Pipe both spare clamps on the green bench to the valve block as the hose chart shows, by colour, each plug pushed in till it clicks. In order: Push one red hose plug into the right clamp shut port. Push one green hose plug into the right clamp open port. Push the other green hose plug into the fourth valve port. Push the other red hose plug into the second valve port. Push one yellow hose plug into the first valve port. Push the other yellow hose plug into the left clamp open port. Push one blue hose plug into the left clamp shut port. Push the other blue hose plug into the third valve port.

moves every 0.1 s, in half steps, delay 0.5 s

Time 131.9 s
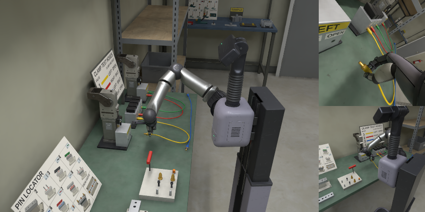C529 R487748618500600500516500599010t513529604i520551605m505551605r492536547e523662642

R452502504
R466500502
R476498502
R482498501
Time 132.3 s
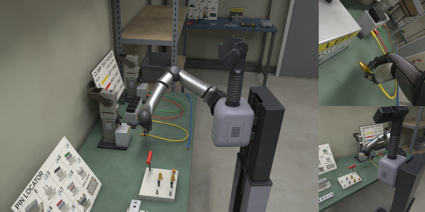C529 R478749619500600500517500599010t513529604i520551605m505551605r492536547e519665637

R486498500
R488498500
R490496500
R490496500
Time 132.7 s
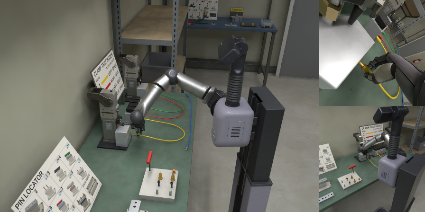C529 R470750619499600500518500598010t513529604i520551605m505551605r492536547e517667635

R489496498
R489498498
R491498497
hold
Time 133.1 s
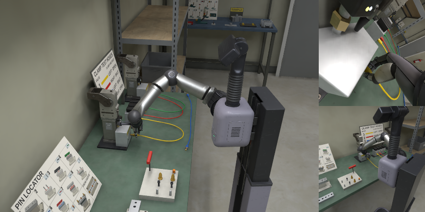C529 R468750620499600500518500598010t513529604i520551605m505551605r492536547e517668634

hold
hold
R494498499t504528486i498485494m499486493
R492498499500498500500t505534481i497482492m499483491
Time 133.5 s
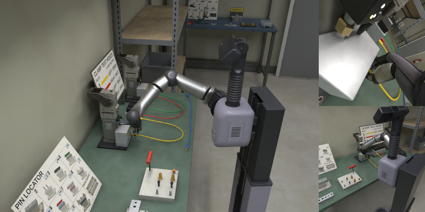C529 R467750620499600500518500598010t512529604i519551605m505551605r492536547e516669633

R490498500t506535480i497481492m499482491
R492498499500498500500i498480491m500482490
Ri501479491m502483491
hold
R496498499i498480491
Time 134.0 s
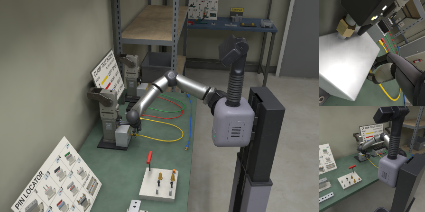C529 R466750620499600500518500598009t512529604i518551605m504551605r492536547e516669633

Ri495482492
Rt506537479i496480491m501482490
hold
hold
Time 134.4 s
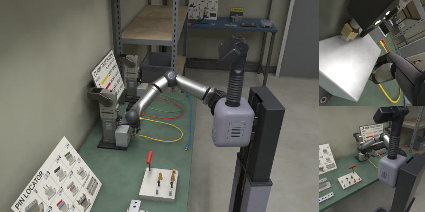C529 R466750620500600500517500599008t512529604i522551605m503550605r492536547e516669633

R494498499
R492498499
R488498498
R485498496
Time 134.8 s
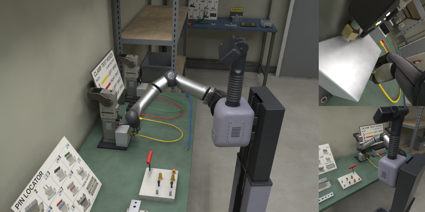C529 R465750620500600500517500599009t511530604i516551605m504550605r492536547e516669632

R481498495
R477498496
R475498496
R471498495
R475498494
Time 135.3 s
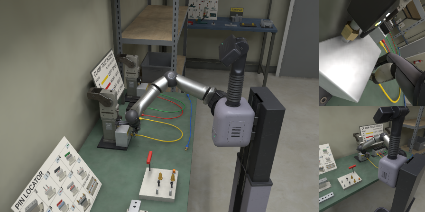C529 R465750620500600500517500599009t511529604i516551605m505550605r492536547e515669632

R473496494500498500500
hold
R475496494
hold
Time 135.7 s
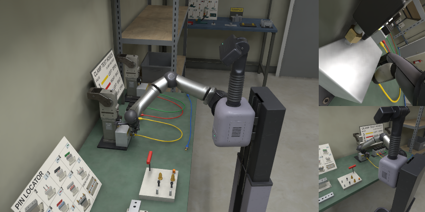C529 R464750620500600500517500599009t511530604i516552605m505551605r492536547e515670631

hold
R489498498499498504500
R500498502
R507498505
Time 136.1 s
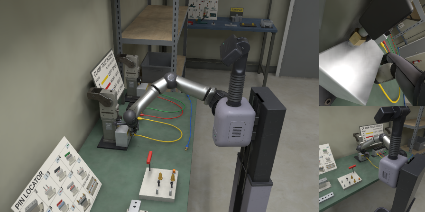C529 R463750620502600500517499599009t508531603i515552605m505552606r492536547e514671630

R511498504
R509498505500500502500
hold
hold
R504498501
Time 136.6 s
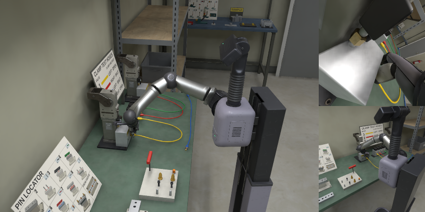C529 R463750620500600500517500599009t509530604i515552605m505552606r492536547e515670631

hold
hold
Rt503520492i501489496m499490496
Rt499500500i499500500m500499500
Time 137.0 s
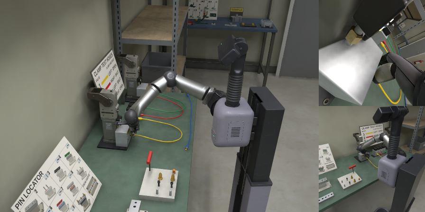C529 R464750620499600500516500599009t511530604i516551605m505551605r492536547e516669632

Rt500499500i499502500m500501500
Rt500498500i499503500m500503500
Rt500498499i499504500m500504500
Rt500494499i501506500m500505500r500499502
Rt501495500i502503500r500499504
Rr500498505
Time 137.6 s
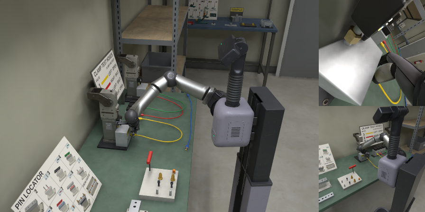C529 R464750620499600500516500599012t511527605i516552606m505551606r492536547e516669633

Rt501499501i502500500r500499505
Rt501501500i502500500r500499504
R504490497i502500500r500500503
R506474497r500500502
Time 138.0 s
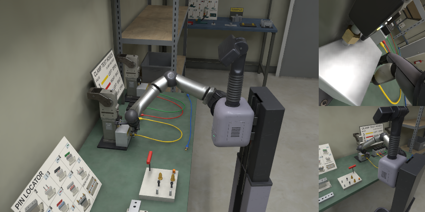C529 R464750621499600500517500599021t511523604i516556605m505556606r492535548e516669633

R513454496501500508500
R523434494503500520500
R533428493506500538500
R539432492509500555500
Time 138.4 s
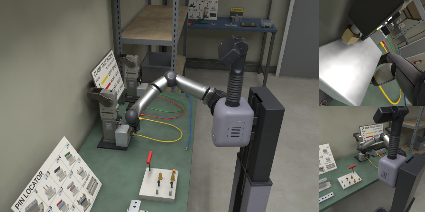C529 R464750621499600500517500599024t512521605i519557605m505557606r492534554e516669633

R541442491511500567500e551448536
R541452491512500573500e543460529
R537456490512500573500e534468521
R533458491512500573500
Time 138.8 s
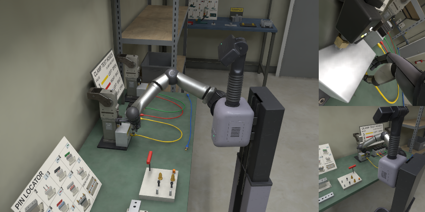C529 R466743620494600501516500599023t512522604i520557605m505557606r492534555e520663636

R527458492511500567500
R521460494510500559500
R515466495507500543500
R510478496504500526500
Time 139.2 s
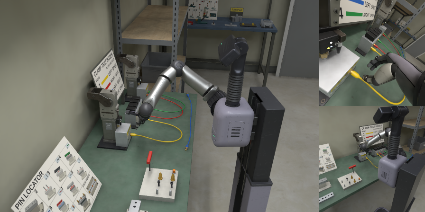C529 R471734620459591507516500599023t512522604i520557605m505557606r492534555e527655641

hold
hold
hold
hold
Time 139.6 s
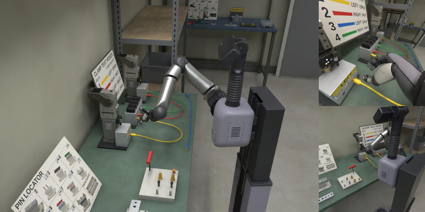C529 R474726619428568512516500599023t512522604i520557605m505557606r492534555e529652641

hold
hold
hold
R499500496
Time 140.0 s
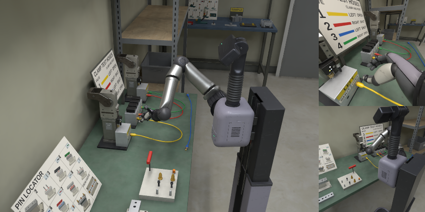C529 R475725619425565512516500599023t512522604i520557605m505557606r492534555e529652641

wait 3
R502498498
hold
hold
B499497500
B496489500
B492478500
B487467500
B484457501
B481449501
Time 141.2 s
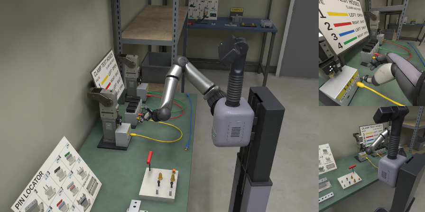C529 R474725619425565512516500599023t512522604i520557605m505557606r492534555e529652641

B479443500
B477439500
B477438501
B477440501
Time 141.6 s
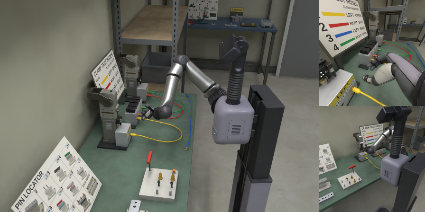C529 R478725629425565512516500599023t512522604i520557605m505557606r492534555e534652654

B479445500
B482451500
B485458500
B488468501
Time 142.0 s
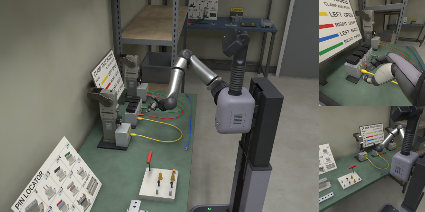C529 R486725654425565512516500599023t512522604i520557605m505557606r492534555e542652680

B492479500
B496491500
hold
hold
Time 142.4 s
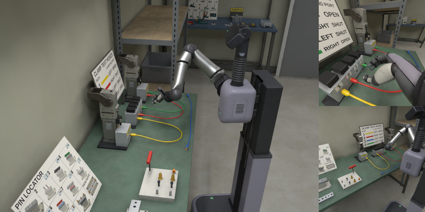C529 R494725680425565512516500599023t512522604i520557605m505557606r492534555e549652701

hold
hold
hold
hold
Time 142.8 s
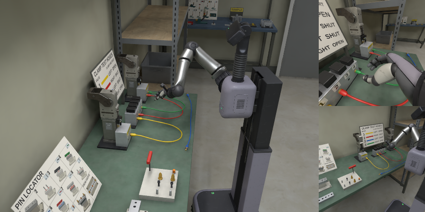C529 R496725686424565512516500599023t512522604i520557605m505557606r492534555e550652707

hold
hold
hold
R516502475500496498500
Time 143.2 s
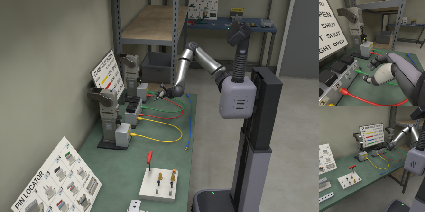C529 R496725685425565512516500599023t512522604i520557605m505557606r492534555e551652707

R532506446499490494500
R553510413500482490500
R567514388499474484500
R577518374500468478500
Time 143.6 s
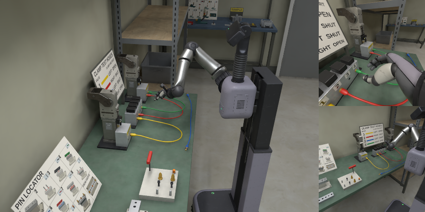C529 R496725685425565512516500599023t512522604i520557605m505557606r492534555e551652707

R580522370500460474500
R582524367503452469500
R582526367505444467500
R579526370508440462500
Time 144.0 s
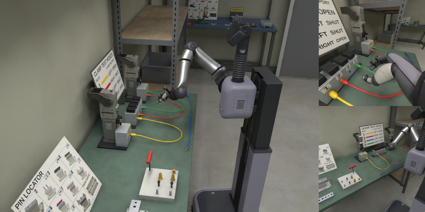C529 R502726674427568506508500600023t512522604i520557605m505557606r492534555e548651701

R575526373512436462500e480508428
R570528381516434461500e483512432
R563528389520432462500e483514434
R557528398525432464500
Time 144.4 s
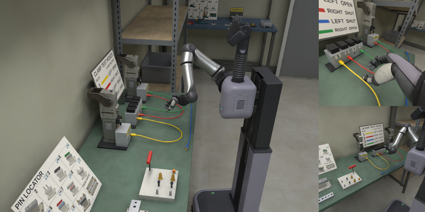C529 R515730653438578491484499599023t512522604i520557605m505557606r492534555e544650689

R554530404527432465500
R549532411529432469500
R545534416532432471500
R542538422534432474500
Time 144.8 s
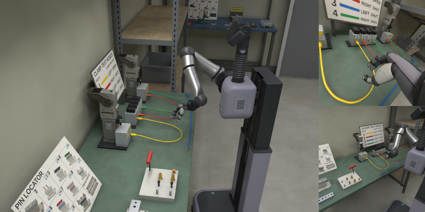C529 R527735634461590480451498587023t512522604i520557605m505557606r492534555e541651677

R537542429533436479500
R532550444526448486500
R524552458519466491500
R516540475
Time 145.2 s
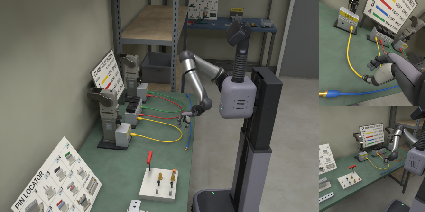C529 R537741618488598487419497559023t512522604i520557605m505557606r492534555e539654666

R508522487504492497500
hold
R502502500500498500500
hold
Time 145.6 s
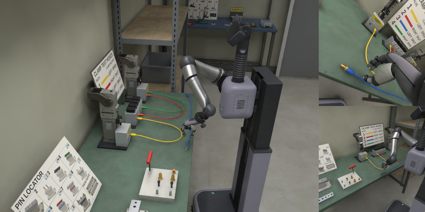C529 R542749610498600500406498535023t512522604i520557605m505557606r492534555e539658655

hold
hold
hold
hold
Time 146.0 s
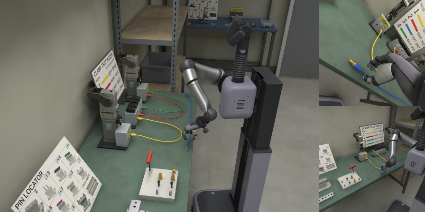C529 R543751609498600501406498533023t512522604i520557605m505557606r492534555e539660652

R498500500
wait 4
R492508487500498500500
R484518476500496500500
R481532473500494500500
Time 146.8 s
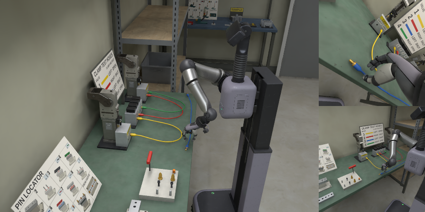C529 R543751609498600501406498533023t512522604i520557605m505557606r492534555e539660652

R486540478
R492542487
R497536494
R500524498
hold
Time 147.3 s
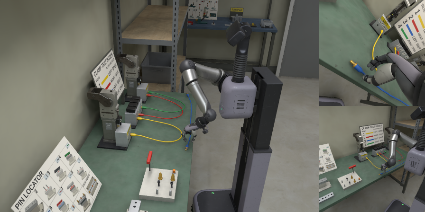C529 R541752607498600501405498532023t512522604i520557605m505557606r492534555e539662650

hold
hold
Rt500503501i500495500m500495500
Rm500494500
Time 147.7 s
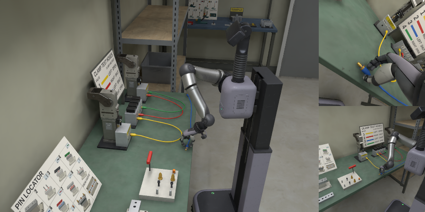C529 R540759605498600501405498530023t512522604i520557605m505557606r492534555e539666647

Rt500504501i500494500
Rt501506500i500494500m500494500
Rt501507500i500494500m500494500
Rt501509499i500494499m500494499
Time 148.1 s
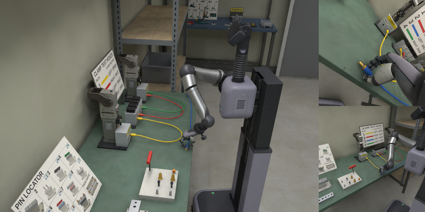C529 R540759605498600500405498530022t512522604i520556606m505557606r492534555e538666647

Rt501508498i500497499m500497499
Rt502516495i499494498m500495497r500500499
Rt503524491i498491496m499491495r500500497
Rt503526490i498489496m499490495
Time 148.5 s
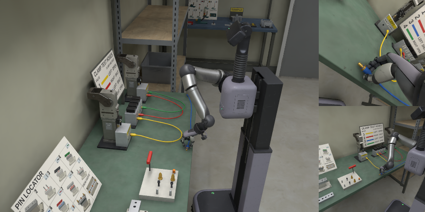C529 R540759605498600500405498530013t512524606i520550606m505550606r492534555e538666648

R496502501t503526490i497488495m499489494
R490486504r500500498
R485470508500502502500r500500498
R479460520500514500500m500489495r500500498
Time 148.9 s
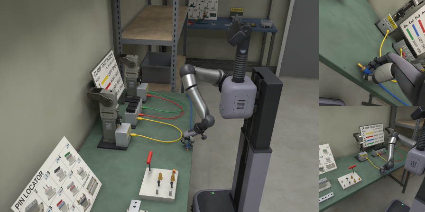C529 R540759605499600500405499530010t512526605i520548606m505548606r492534554e538666648

R475460532500528500500
R471468547500540500500r500500498
R468474556500546500500t502522492i499489496m499490495
R466478564500548500500t502518494i499491497m499492496r500501498
